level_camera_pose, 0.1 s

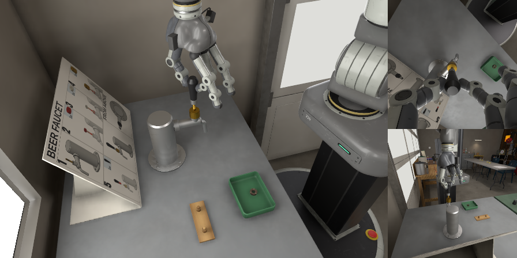R -27 412 588, 0 100 0, 80 0 -60, 20, tips 0 -23 174, 30 95 176, 0 20 177, -30 95 176. Camera 678, -4 70 71, 100 6 0
R493603397500600500580500440020t500500500i500500500m500500500r500500500

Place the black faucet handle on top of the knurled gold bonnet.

R493604397500600500580500440005t500530485m500454473
